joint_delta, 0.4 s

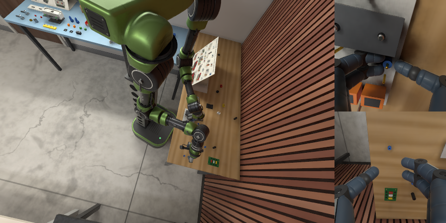R joints -1 -12 121 -36 -91 -119, 405 -279 169, 0 0 -100, -41 91 0, 35, tips 0 -27 145, 12 25 146, -12 26 146. L joints -48 -10 92 -36 -71 -103, 344 12 5, -5 -2 -100, 94 35 -5, 13, tips 0 14 127, 12 -16 130, -12 -16 130. Torso joints 768. Base. Camera 254 -494 1069, -11 39 -91, 86 50 11

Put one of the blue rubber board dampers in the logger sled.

R500500500500500500501t500500500i500500500m500500500 L500494546508467475504t500503502i500500500m500500500 B500500500
